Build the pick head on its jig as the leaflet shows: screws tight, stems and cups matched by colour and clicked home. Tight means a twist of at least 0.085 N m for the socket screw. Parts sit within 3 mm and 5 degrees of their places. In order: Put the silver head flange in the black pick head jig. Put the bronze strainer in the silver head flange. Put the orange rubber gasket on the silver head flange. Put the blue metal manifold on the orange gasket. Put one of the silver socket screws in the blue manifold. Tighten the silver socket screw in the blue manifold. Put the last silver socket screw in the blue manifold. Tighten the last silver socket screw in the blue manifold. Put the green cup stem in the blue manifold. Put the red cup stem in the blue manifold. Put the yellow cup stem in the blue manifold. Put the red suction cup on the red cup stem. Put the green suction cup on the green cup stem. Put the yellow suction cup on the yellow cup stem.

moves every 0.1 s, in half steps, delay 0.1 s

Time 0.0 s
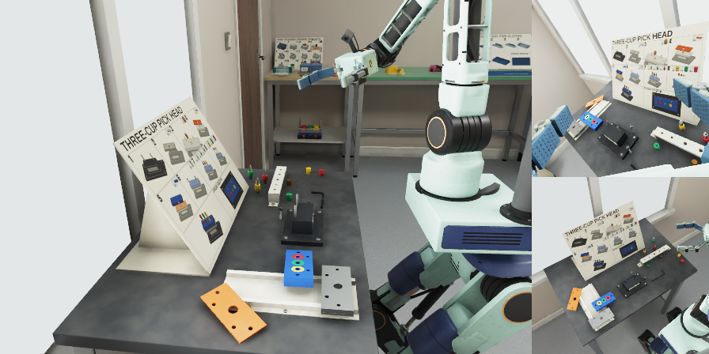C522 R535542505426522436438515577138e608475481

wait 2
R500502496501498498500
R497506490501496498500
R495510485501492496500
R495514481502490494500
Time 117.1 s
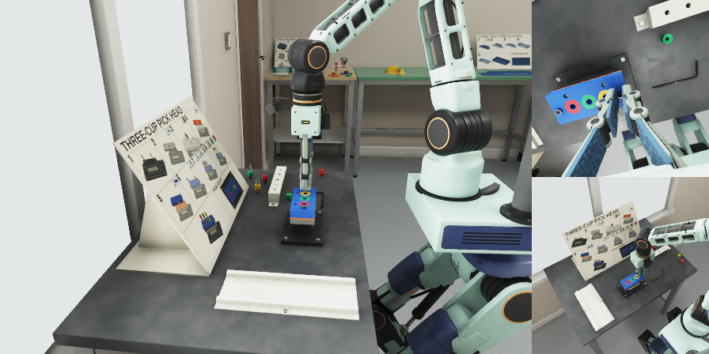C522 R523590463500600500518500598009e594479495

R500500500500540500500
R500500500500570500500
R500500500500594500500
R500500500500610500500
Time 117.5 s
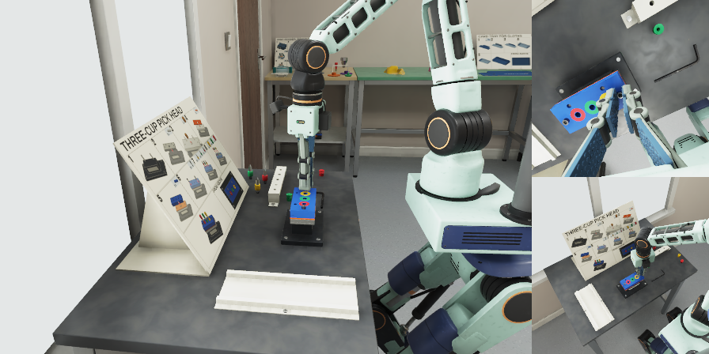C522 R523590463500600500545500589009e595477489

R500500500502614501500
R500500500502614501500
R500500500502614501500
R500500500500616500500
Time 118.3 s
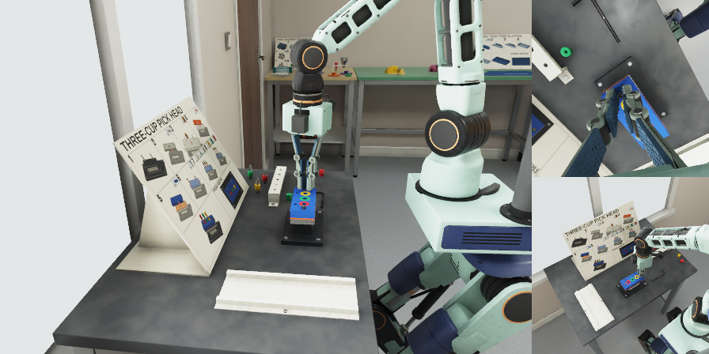C522 R523590463500600500582500443009e598475476

R500498500500614500500
R500498500500616500500
R500498500500616500500
R500498500500616500500
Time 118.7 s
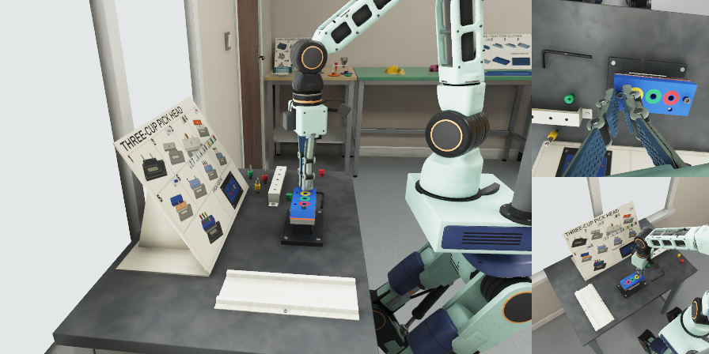C522 R523590463500600500510500401009e598475474

R499498502500614500500
R499498502500614500500
R500498500500616500500
R500498500500616500500
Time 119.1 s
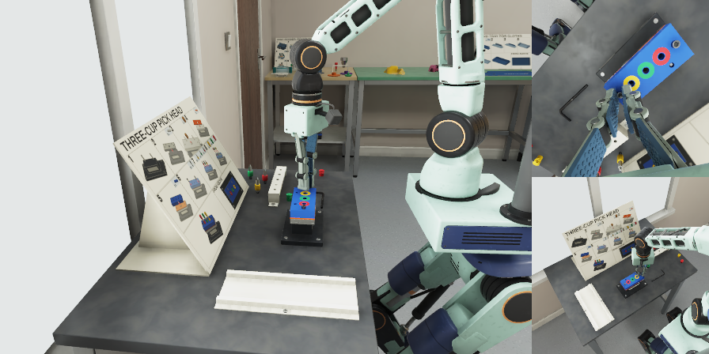C522 R523590464500600500431500428009e598475474

R500500500500616500500
R500500500500614500500
R500498500502614501500
R500498500502604501500
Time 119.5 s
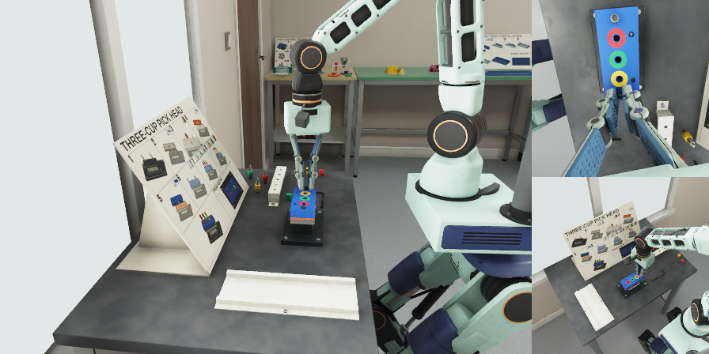C522 R523591464500600500400500506009e598475473

R500498500500584500500
R500498500500554500500
R500498500500524500500
hold
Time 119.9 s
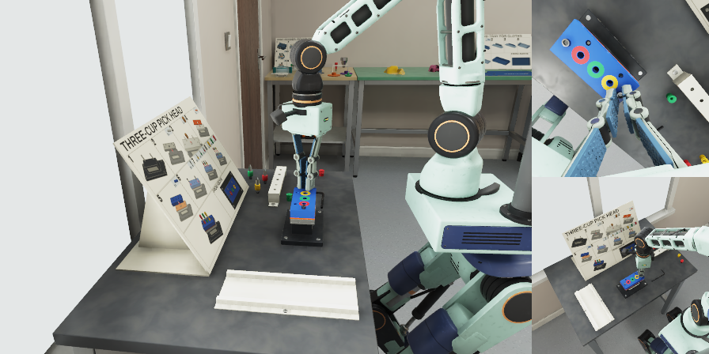C522 R523590463500600500422500563009e598475472

hold
R500498500500500500514
R500498500500500500509
hold
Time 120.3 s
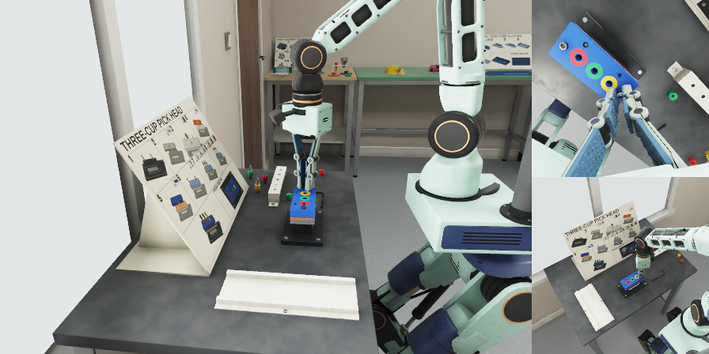C522 R523590463500600500424500565009e598475472

hold
hold
hold
R500502500500496500500
R500502500500474500500
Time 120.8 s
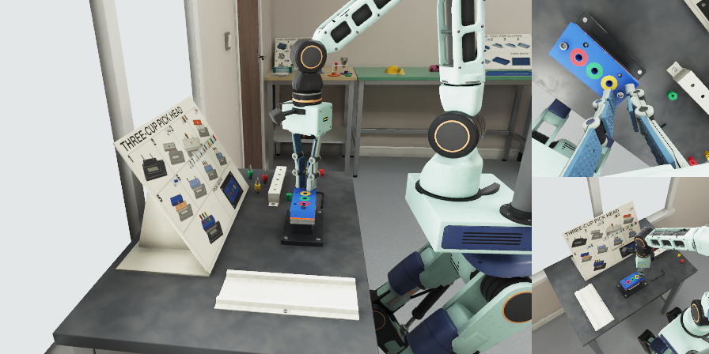C522 R523590464500600500424500565018e598475472

R500500500500446500500
R500500500500418500500
R500500500500396500500e501500507
R500500500500386500500
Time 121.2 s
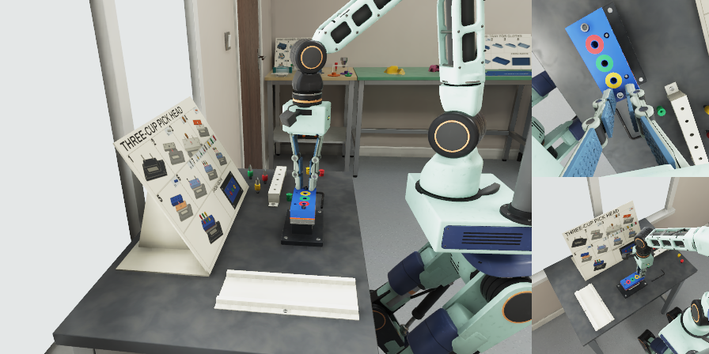C522 R523590463500600500403500523018e598475472

R500500500500384500500
R501500498500386500500
R500500500500384500500
R500500500500384500500
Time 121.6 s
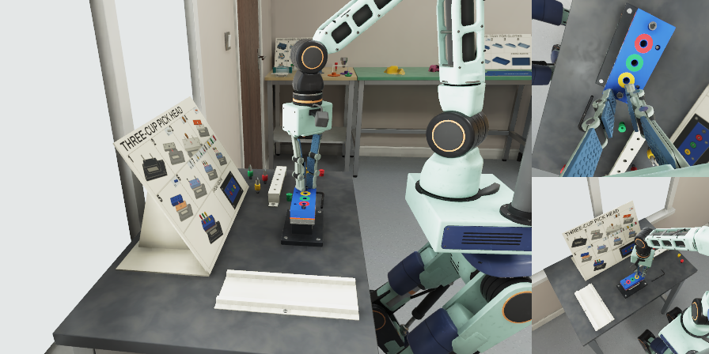C522 R523590463500600500419500441018e598475473

R500500500501384498500
R500500500501384498500
R500500500500386500500e497500512
R500500500500386500500
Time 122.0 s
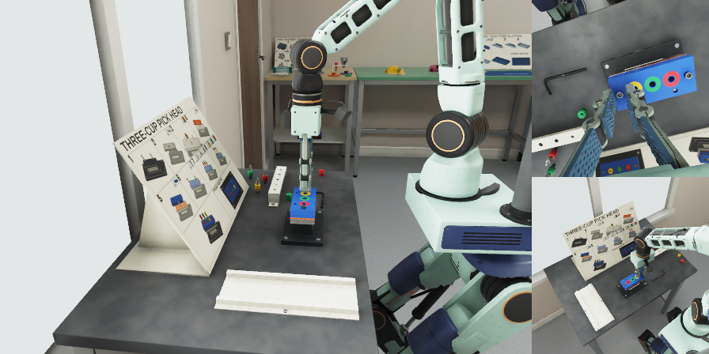C522 R523590463500600500493500400018e598475474

R501502503500384500500
R501502498500384500500
R501500498500384500500
R500500500501386498500
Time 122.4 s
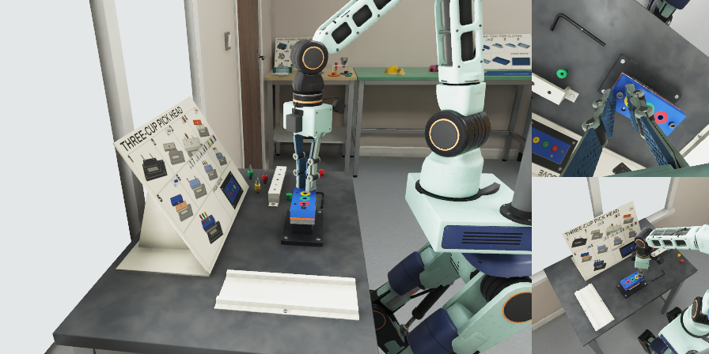C522 R523591463500600500572500430018e598475476

R500500500501386498500
R500500500500386500500
R500500500500386500500e499502519
R500500500500384500500
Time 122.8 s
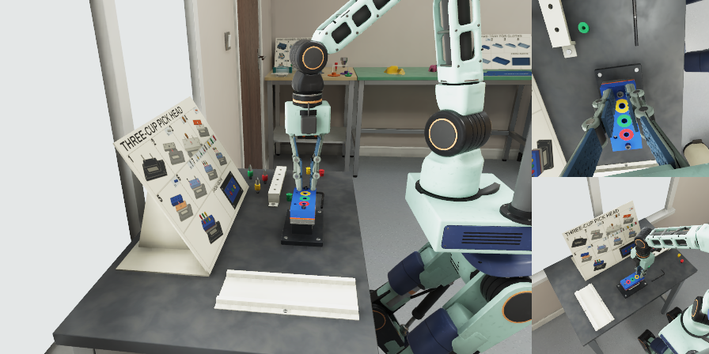C522 R523590463500600500600500509018e597475477

R499500502500384500500
R500500500500386500500e492508546
R500502500500388500500
R500500500500406500500
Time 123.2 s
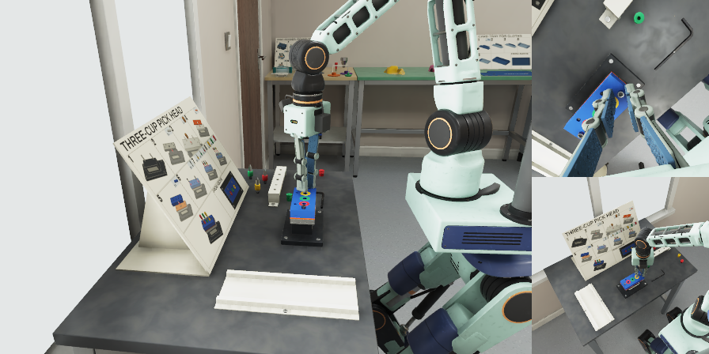C522 R523590463500600500558500582018e596476484

R501500498500430500482
R500500500500460500500
hold
hold
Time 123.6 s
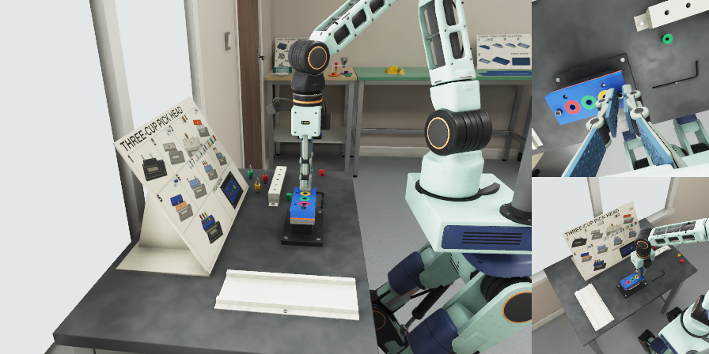C522 R523591463500600500518500598010e594479495

hold
hold
R500500500500504500500
R500500500500526500500
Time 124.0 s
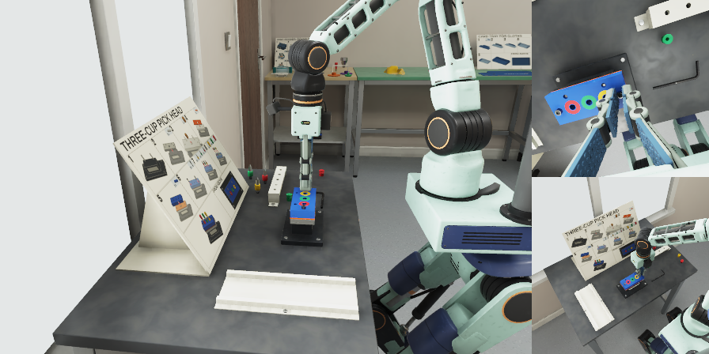C522 R523591463500600500518500598009e594479495

R500500500500554500500
R501500498500584500500
R501500498500604500500
R500500500500614500500
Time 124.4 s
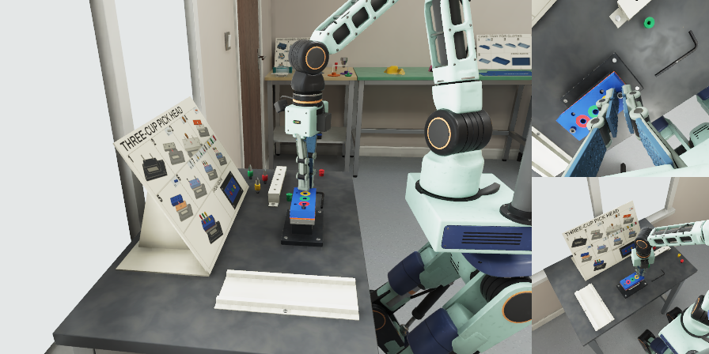C522 R523591463500600500562500579009e595477488

R500500500500616500500
R500500500502614501500
R500500500502614501500
R500500500500614500500
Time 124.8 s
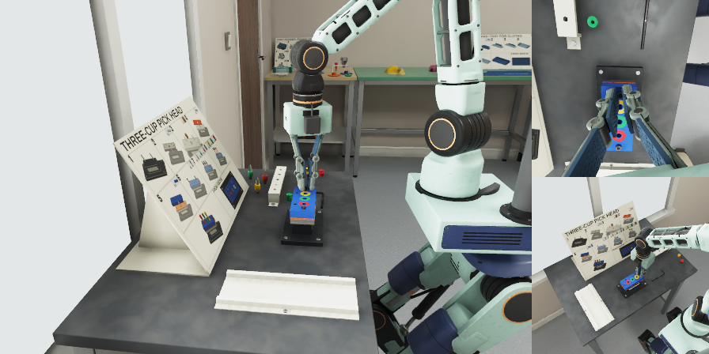C522 R523591463500600500600500505009e597475478

R500500500500616500500
R500500500500614500500
R500500500500614500500
R500500500500616500500
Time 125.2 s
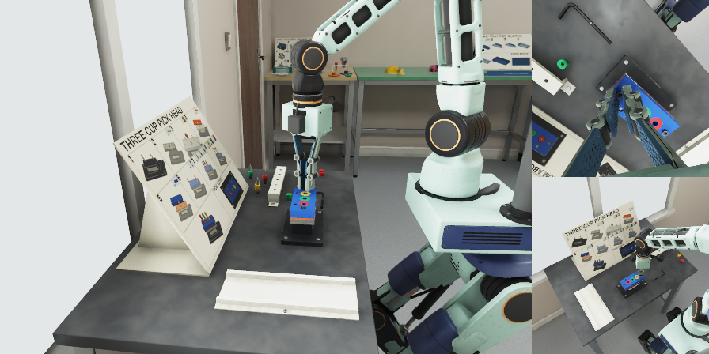C522 R523591463500600500568500427009e597475476

R500498500500614500500
R500498500500614500500
R500498500500616500500
R499500502499614502500
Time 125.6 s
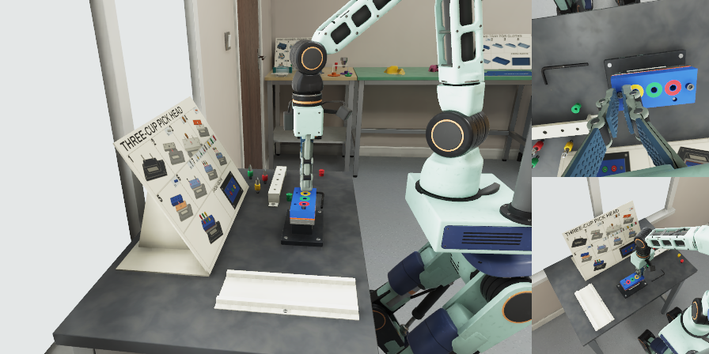C522 R523591463500600500489500401009e597475474

R499498502499616502500
R500498500500616500500
R500498500500616500500
R500498500500616500500
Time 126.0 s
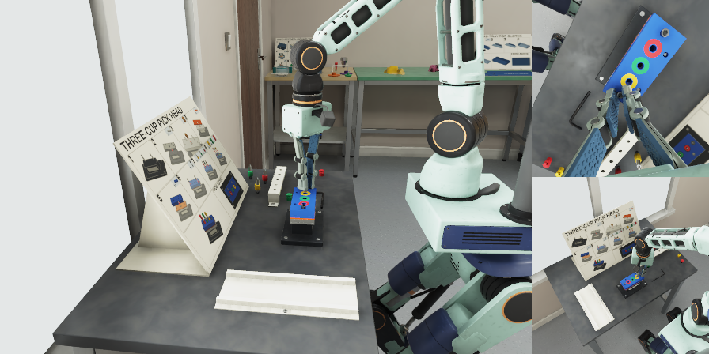C522 R523591464500600500423500436009e598475473

R500498500500616500500
R500498500500614500500
R500500500500612500500
R500500500500594500500
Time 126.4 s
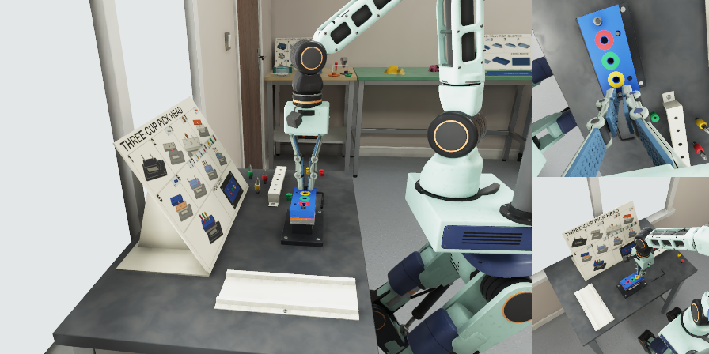C522 R523591463500600500401500516009e598475473

R500498500500570500500
R500498500500540500500
hold
hold
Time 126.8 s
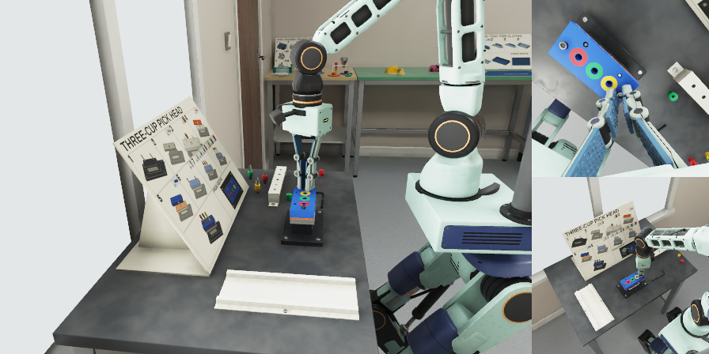C522 R523591464500600500424500565009e598475472

hold
R500498500500500500514
R500498500500500500509
hold
hold
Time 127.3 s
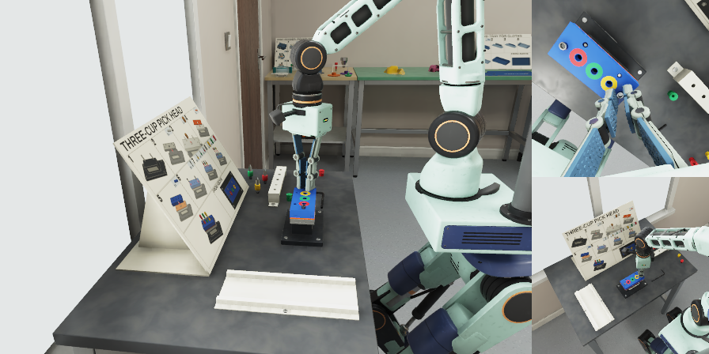C522 R523591464500600500424500565016e598475472

hold
hold
R500500500500486500500
R500500500500460500500
R500500500500430500500
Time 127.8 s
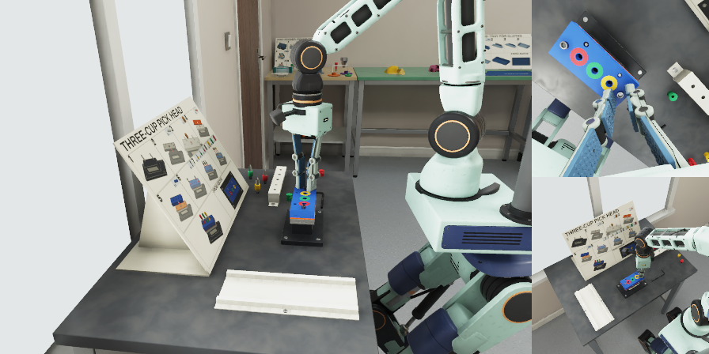C522 R523591464500600500421500562018e598475472

R500500500500406500500
R500502500500390500500e499500508
R500502500500386500500
R500500500500384500500
